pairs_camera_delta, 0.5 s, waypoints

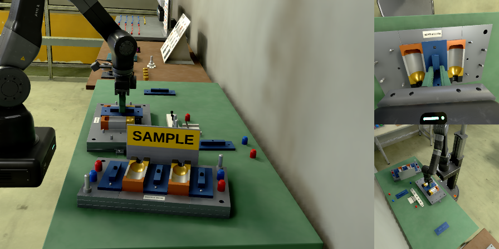R -220 -59 1369, -9 86 51, -11 -52 85, 16. Base. Camera 1412, 6 -93 -37

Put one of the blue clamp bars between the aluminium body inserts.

position x=+0 y=+9 z=+7 rotation rx=-7.5 ry=+0.0 rz=-0.8 grip=-16 | base forward=+0 left=+0 turn_left=+0.0
